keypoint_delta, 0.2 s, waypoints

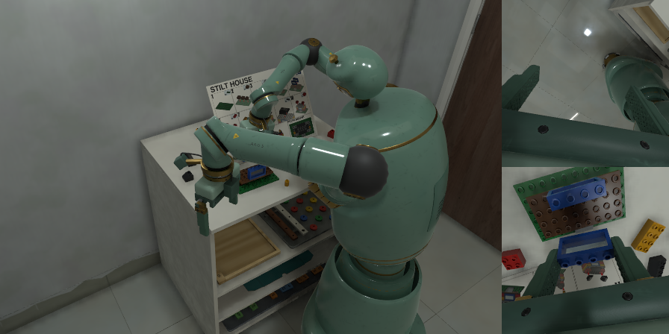R 15 827 1160, -18 98 3, -86 -14 -50, 63. L -60 672 691, 0 100 0, 50 0 87, 110. Base. Camera 926, 1 61 79, 100 -2 0

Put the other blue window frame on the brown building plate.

R500517498491498495508500505 L500500500 B500500500
